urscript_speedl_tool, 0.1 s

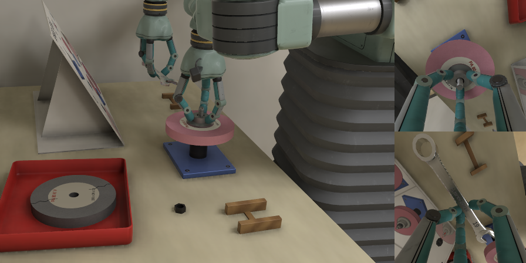R -91 369 1227, 0 100 0, 75 0 -66, 9, tips 0 -5 145, 24 12 146, -5 3 145. L 31 382 973, 1 100 1, -95 1 -32, 30, tips 0 22 146, 19 -12 146, -21 -12 146. Base. Camera 493, 3 40 92, 100 -6 0

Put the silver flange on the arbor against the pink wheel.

speedl(in_tool([0.000, 0.000, 0.000, 0.00, 0.00, 0.00]), a=5) # right
rq_move(228) # right
set_thumb([0.000, 0.000, 0.000]) # right
set_index([0.000, 0.000, 0.000]) # right
set_middle([0.000, 0.000, 0.000]) # right
speedl(in_tool([-0.002, 0.003, 0.014, 0.00, 0.00, 0.00]), a=5) # left
rq_move(229) # left
set_thumb([0.000, 0.000, 0.000]) # left
set_index([0.000, 0.000, 0.000]) # left
set_middle([0.000, 0.000, 0.000]) # left
set_base([0.000, 0.000, 0.00])
